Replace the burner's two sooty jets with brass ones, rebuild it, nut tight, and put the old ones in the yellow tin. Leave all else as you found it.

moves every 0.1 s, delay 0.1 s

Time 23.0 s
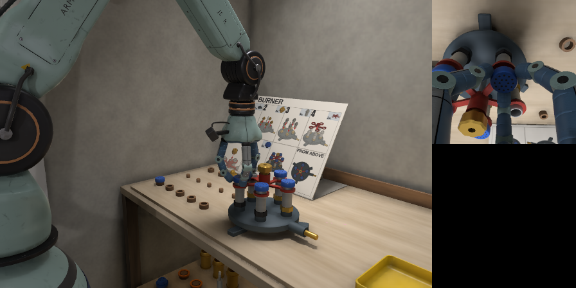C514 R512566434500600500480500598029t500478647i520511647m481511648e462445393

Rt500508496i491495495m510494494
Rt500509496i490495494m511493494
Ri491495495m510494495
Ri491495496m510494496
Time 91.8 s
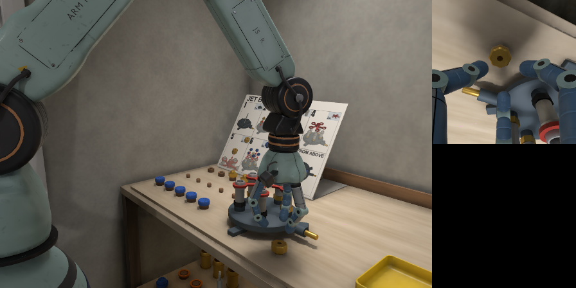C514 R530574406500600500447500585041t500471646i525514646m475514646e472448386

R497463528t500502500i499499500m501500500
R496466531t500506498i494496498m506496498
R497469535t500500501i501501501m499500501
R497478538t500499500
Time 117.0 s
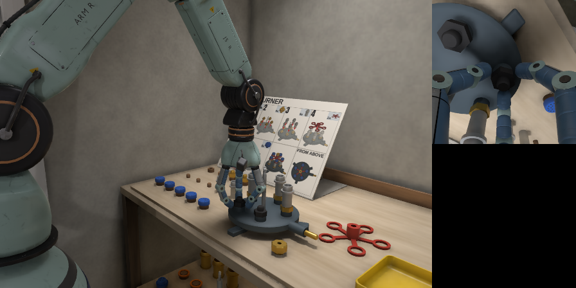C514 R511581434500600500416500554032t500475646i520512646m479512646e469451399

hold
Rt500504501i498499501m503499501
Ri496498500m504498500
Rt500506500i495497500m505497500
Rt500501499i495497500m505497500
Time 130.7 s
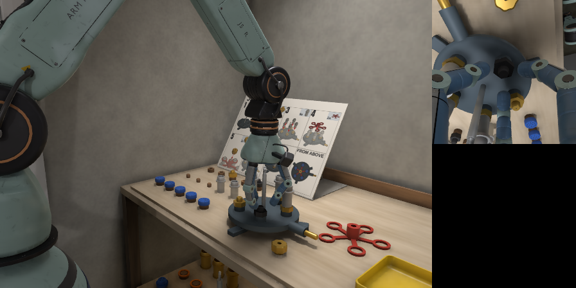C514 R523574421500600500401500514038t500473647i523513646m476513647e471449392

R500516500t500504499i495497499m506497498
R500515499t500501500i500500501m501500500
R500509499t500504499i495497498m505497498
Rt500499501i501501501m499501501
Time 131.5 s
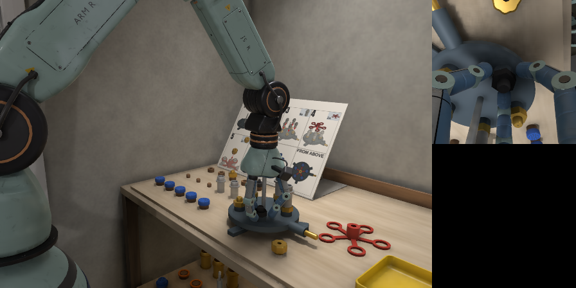C514 R523581420500600500401500514028t500479647i519511647m481511647e474452393

Rt500506500i495497500m504497500
Rt500501500i496497500m500500499
Rt500504498i497498498m503498498
Rt500508496i492495496m509495496
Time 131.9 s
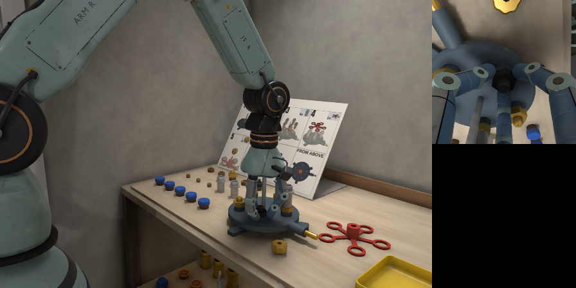C514 R523581420500600500401500514025t500480648i517510647m481511647e474452393

Rt500510495i490494494m511493495
Rt500509496
R500498500
R500491500i491495496
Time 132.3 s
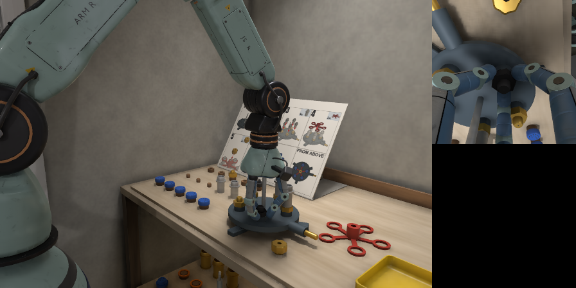C514 R523581420500600500401500514023t500481647i516509646m482510646e474452393

R500481501
R500471502
R500464504500501500500
R500458510500502500500t500510496i490493495m512493495
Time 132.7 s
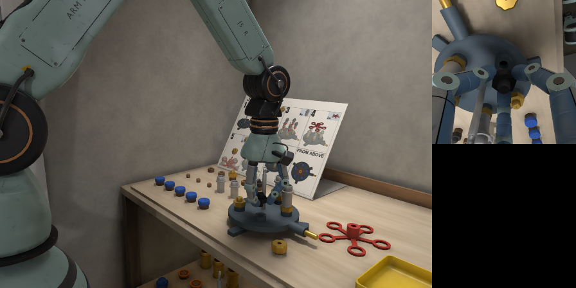C514 R523569421500600500401500514023t500481647i516510646m482510646e468447390

R500456518499503500500i488492494m513493494
R500462530499503500500t500512495i487492493m514492493
R500473541500503500500
R500486547500503501500m514491493
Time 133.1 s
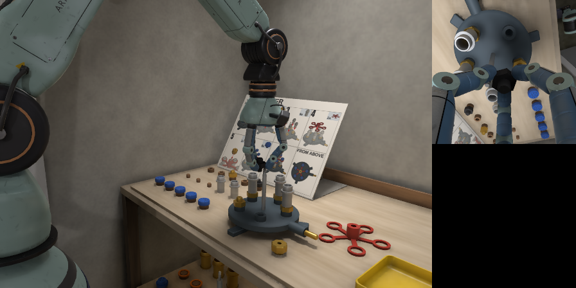C514 R522553434500600500402501519022t500482647i516510646m483511646e462444391

R499498550500503501500
R499507551500503500500
R499513550501503500500
R499517548501503500500
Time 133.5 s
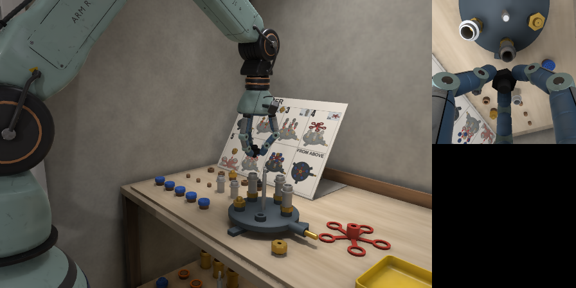C514 R522554455500600499403500523022t500482647i516510646m483510646e467452402

R499521547501503499500
R499524546501503499500
R499526545501503500500
R500528544501503500500
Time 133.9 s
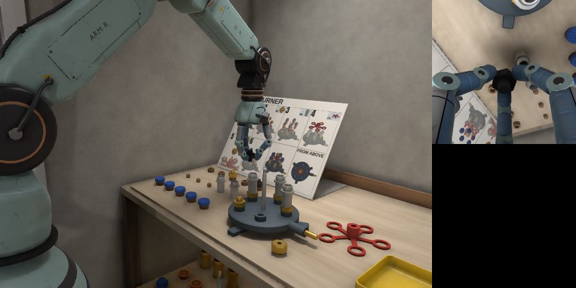C514 R521564476500600499404500528022t500482647i516510646m483510646e471465416

R500530542501503500500
R500532540501503500500
R499533538501503499500
R500529531
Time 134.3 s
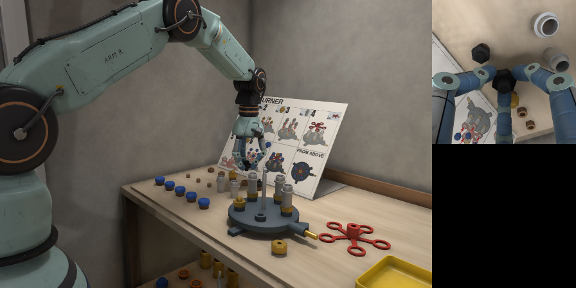C514 R520578494500600499405500532022t500482647i516510646m483510646e474483428

R500523523
R500513512
R500504503
hold
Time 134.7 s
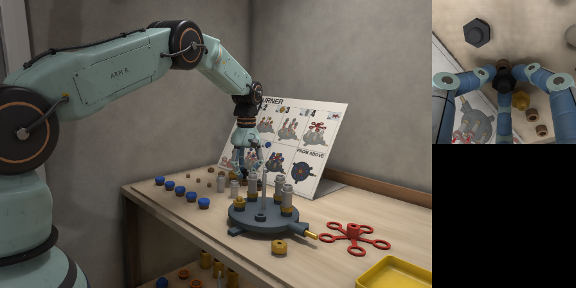C514 R520584500500600500405500533022t500482647i516510646m483510646e474492432

hold
R501500500
R501502500
R501503500
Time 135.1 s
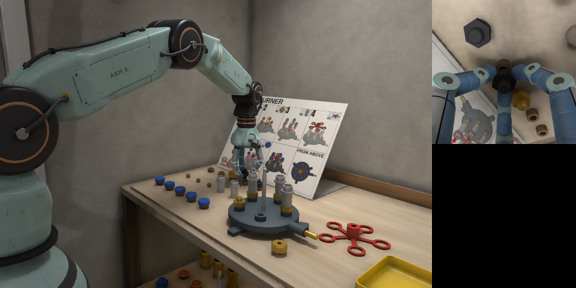C514 R520584500500600500405500533022t500482647i516510646m483510646e475492432

R501504500
R500505500
R500505500
R500504500
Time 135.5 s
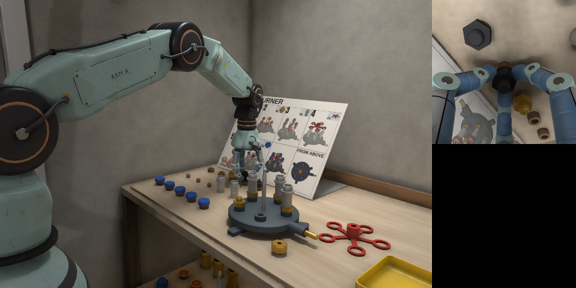C514 R521586500500600500405500533022t500482647i516510646m483510646e475493433

R500504500
R500505500
R500505500
R500504500
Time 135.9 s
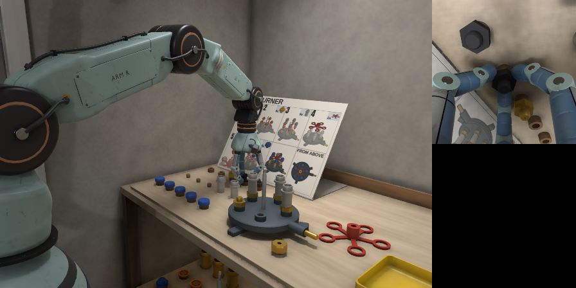C514 R521589500500600500405500533022t500482647i516510646m483510646e475494433

R500502500
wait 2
Rt500506498i493496497m507495497
R500500500t500499500i499500500m501500500
Rt500498500i502501500m498501500
R500498500t500496500i503502500m497502500
R500491500t500492500i507504500m493504500
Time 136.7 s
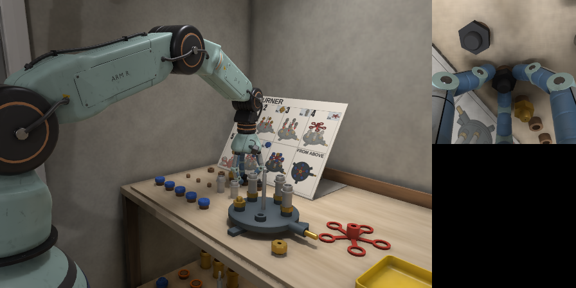C514 R521589500500600500405500533026t500479647i517511647m481511647e475494433

R499484501500499500500
R496481505500492500500t500496500i504502500m497501500
R491481511500484501500
R485486519500477501500
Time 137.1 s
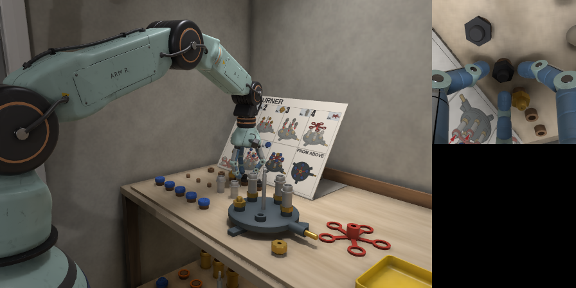C514 R519582501500600500403500524040t500472647i523514647m476514647e473492433

R481494523500475500500
R483504520500478500500
R488509515500483500500
R494507508500491500500
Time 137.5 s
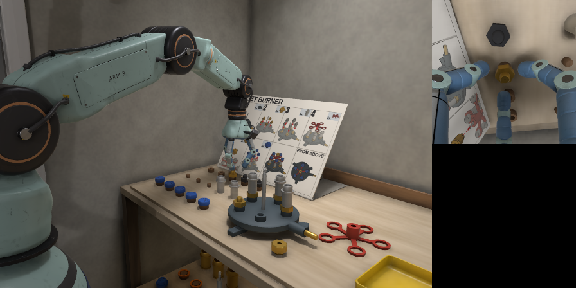C514 R512581510500600500400500490039t500472647i523514647m476514647e470497438

R498503502
hold
R500500500
R500501500
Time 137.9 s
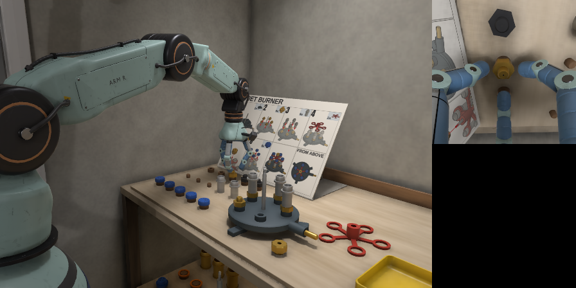C514 R511582511500600500401500486039t500472647i523514647m476514647e470498438

R500507500
R500513500t500502500i499499500m501499500
R500515500t500505498i495497498m506497498
R500514500t500502500i499499500m501500500
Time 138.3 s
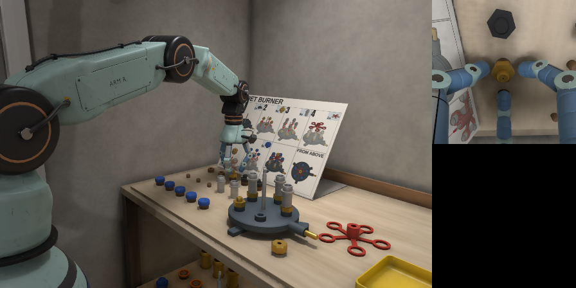C514 R511586511500600500401500486038t500473647i523513647m476513647e470500439

R500508500m501500500
R500503500
hold
Rt500506499i496498500m504498500
hold
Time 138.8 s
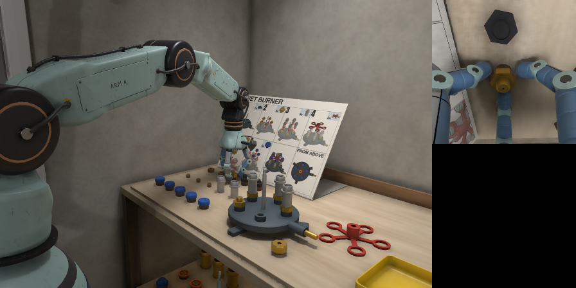C514 R511589511500600500401500486034t500475647i522513647m478513646e470501439

Rt500505500i496498500m504498500
Ri496498500m504497500
Rt500499500i496497500m499500500
Rt500503499i497498499m503498499
Rt500508497i492496496m508495496
Rt500509496i491495495m511494495
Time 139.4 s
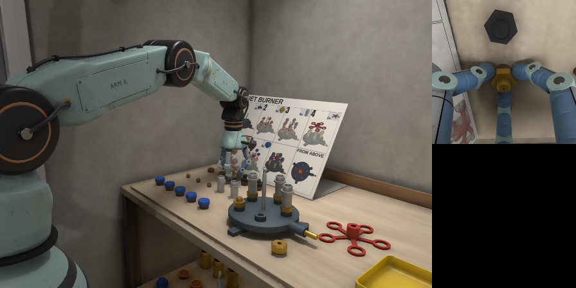C514 R511588511500600500401500486025t500479647i517510647m481511647e470501439

hold
hold
Rt500507497
hold
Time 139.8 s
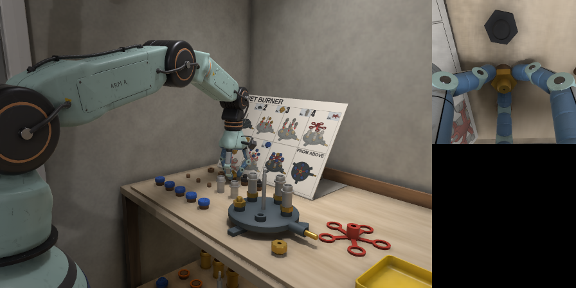C514 R511589511500600500401500486024t500481646i517510646m482511646e470501439

hold
R500491500
R500480499
R501471494
R502465487500501500500
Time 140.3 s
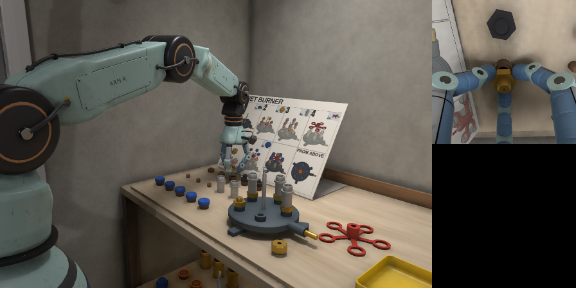C514 R511581510500600500401500486024t500481646i517510646m482511646e470496437

R503462477500503500500t500509496i489494494m511492494
R504462467500504500500t500510496i488493493m513491493
R505465460499504500500i487493494
R505469456499503501500i488494494
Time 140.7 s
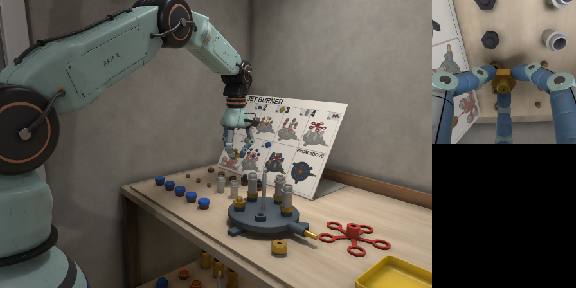C514 R513565497501600501400501491023t500481646i516509646m482510646e469475427

R505474455499503501500
R506476453499504500500
R506478451499504500500
R506482450500504500500
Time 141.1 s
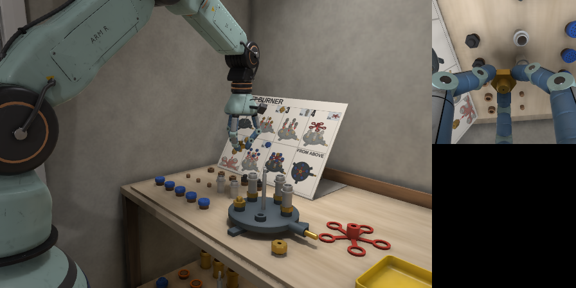C514 R515555477500600501400500496023t500481646i516509646m482510646e466459413

R506486450499504501500
R506488449499504501500
R507492448499504500500
R506497448499503500500
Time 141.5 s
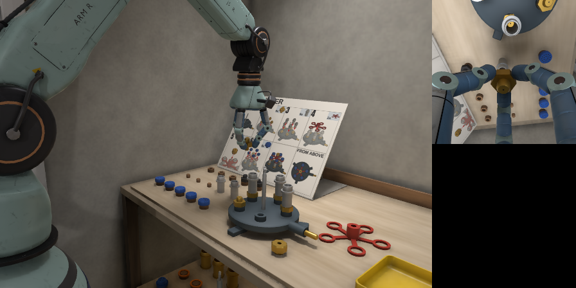C514 R518550454500600501400500503023t500481646i516510646m482510646e463448400

R506503448499503500500
R506509449499504500500
R506518452499504500500
R505527458500504500500
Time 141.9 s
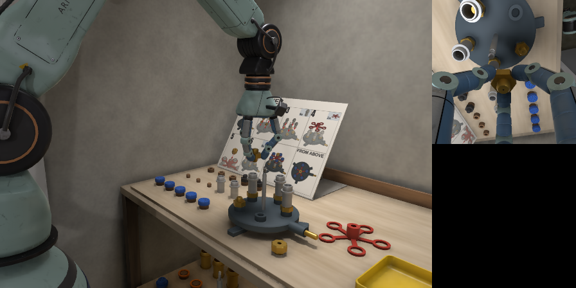C514 R521554432500600500400500508023t500481646i516510646m482510646e462444390

R504537468500504500500
R503543477499503500500
R501539486499502500500
R500531494
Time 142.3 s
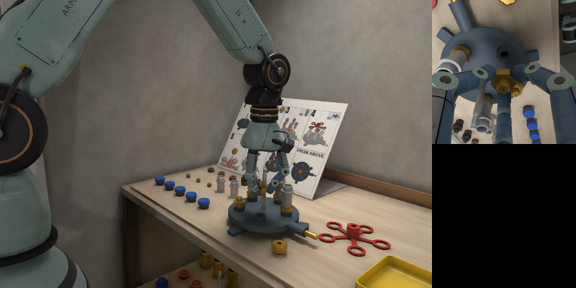C514 R523571421499600500401499513023t500481646i516510646m482510646e469448391

R500518498
hold
hold
R500499500500501500500
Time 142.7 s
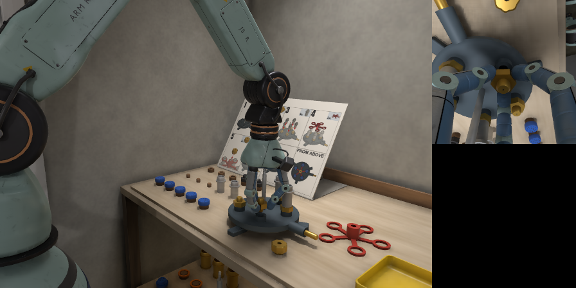C514 R523576421500600500401500513023t500481646i516510646m482510646e471450392

hold
hold
R500500500
R500502500
R500503500
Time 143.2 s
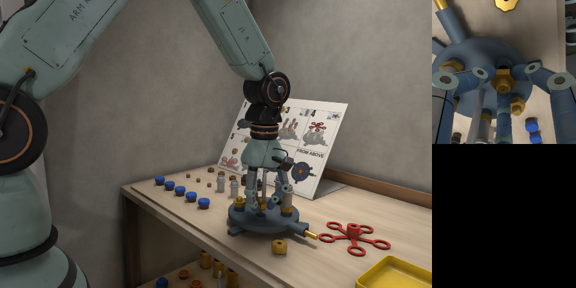C514 R523576421500600500401500514023t500481646i516510646m482510646e472450392

R500504500
R500505500
R500505500
R500505500
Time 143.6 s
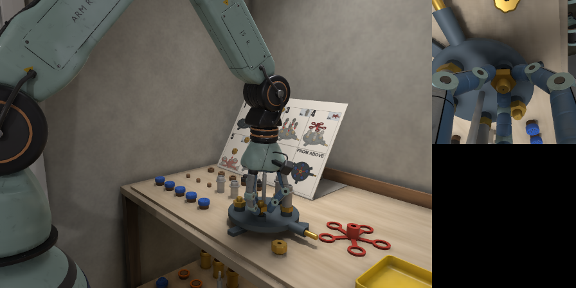C514 R523578421500600500401500514023t500481646i516510646m482510646e473451393

R500505500
R500504500i489493495
R500504500
R500505499
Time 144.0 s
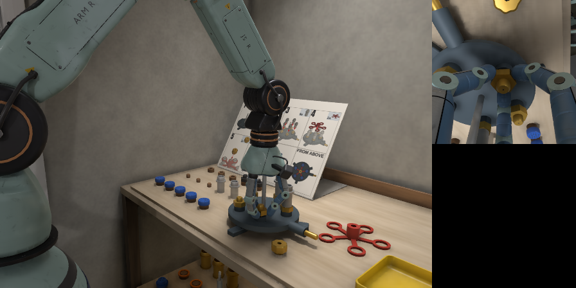C514 R523581421500600500401500514023t500481646i516509646m482510646e474452393

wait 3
Rt500505498i494497497m507495497
R500501500t500499500i499500500m501500500
R500500500t500498500i502501500m498501500
R500498500t500496500i503502500m496502500
R500492500t500494500i506503500m494503500
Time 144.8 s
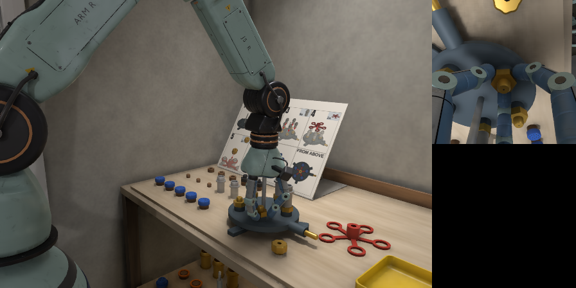C514 R523581420500600500401500514028t500478646i518511646m480512646e474452393

R500483500t500494500i506503500
R499474503i504502500m498501500
R498467506
R496461512
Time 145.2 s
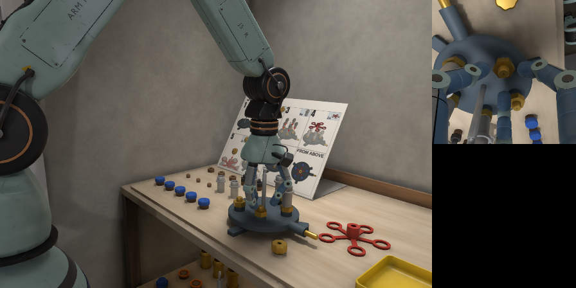C514 R522570422500600500401500514039t500472646i524513646m476514646e468447391

R494458518
R492463526
R490470534
R487483541
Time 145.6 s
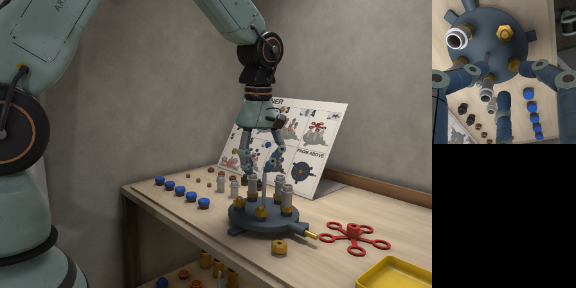C514 R519554433500600500401500514039t500472646i524513646m476514646e461443390

R486496544
R485506546
R485513545500500500500
R486519543
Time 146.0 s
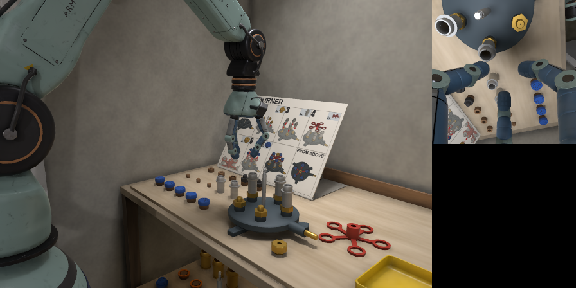C514 R512555452500600499401500514039t500472646i524513646m476514646e461447399

R486523542
R487526540
R487527538
R487529537
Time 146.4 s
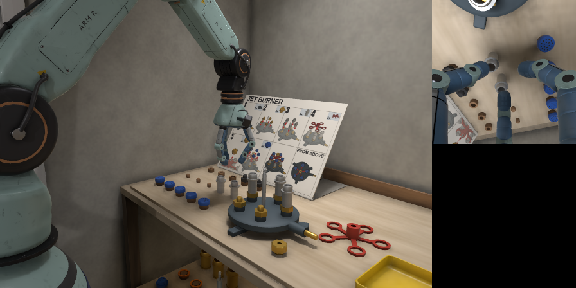C514 R506566470500600499401500514039t500472646i524513646m476514646e464456412

R488529536
R490525530
R493518522
R496510512
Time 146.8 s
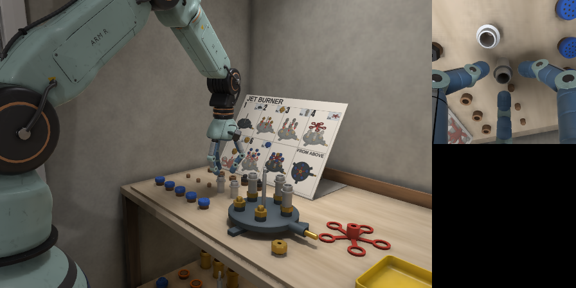C514 R501576483500600499401500514039t500472646i524513646m476514646e465466422

hold
hold
hold
R500507500
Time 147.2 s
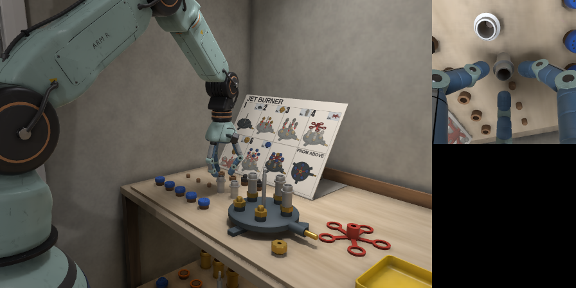C514 R501577484500600500401500514039t500472646i524513646m476514646e465466422

R500513500
R500516500
R500516500
R499516500t500504499i495497498m505497498
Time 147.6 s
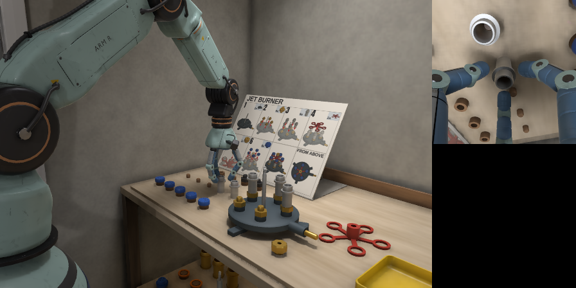C514 R501584484500600500401500514039t500472646i524513646m476514646e466469424

R499514500t500499500i500501500m500499500
R500508500t500503499i495498499m505497499
Rt500499501i502501501m498501501
Rt500504499i496498499m504498499
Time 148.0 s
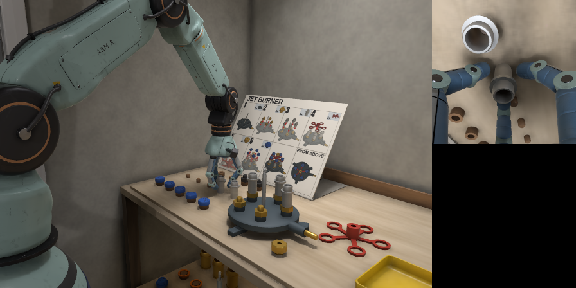C514 R501587484500600500401500514034t500474646i521512646m479512646e467471425

Rt500503501i498499501m502499501
Rt500504501i497498501
Rt500503501i498498501m503499501
Rt500505500i496498500m504498500
Rt500506500i496497500m504497500
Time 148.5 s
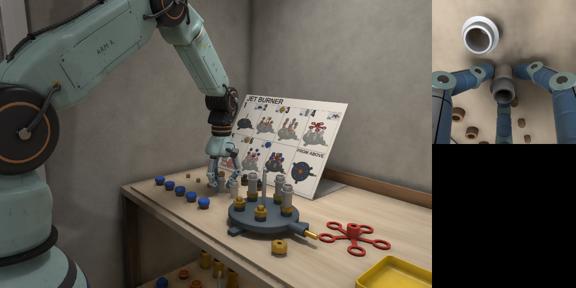C514 R501587484500600500401500514026t500479647i518510647m482511647e467471425

Rt500505500i496498500m504497500
Ri496497500m504497500
Rt500503498i497498498m503498498
Rt500507496i492495495m508495495
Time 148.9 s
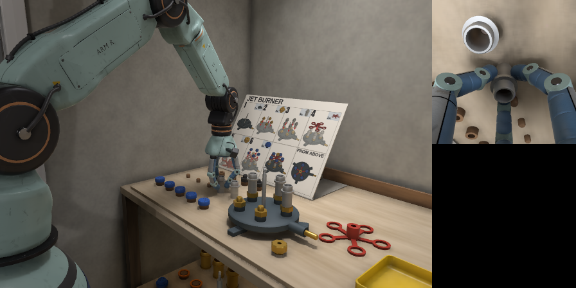C514 R501587484500600500401500514019t500483647i515509647m485509647e467471425

Rt500511494i487493492m513492492
Rt500512495i487492493m514492493
Rt500511495
Rm513493493
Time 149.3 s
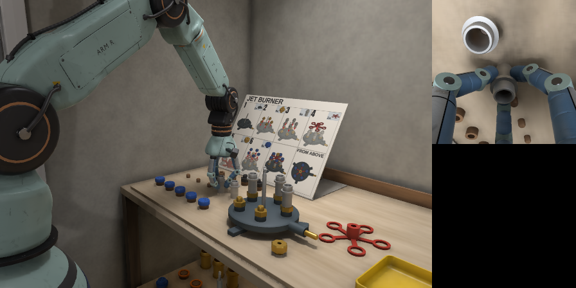C514 R501587484500600500401500514017t500484646i514508646m486508646e467471425

Ri487492493
hold
R500499500
R500491500
R500481498
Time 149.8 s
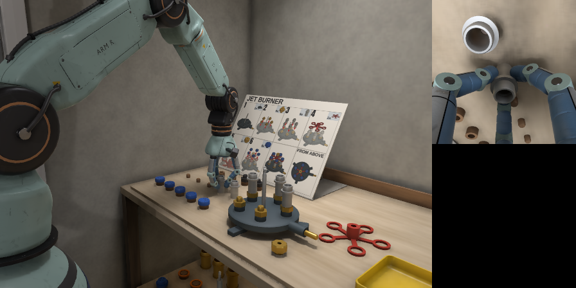C514 R501586484500600500401500514017t500484646i514508646m486508646e466471425

R502474489500501500500
R505471477500503500500
R507470467500505500500
R508470459500506500500
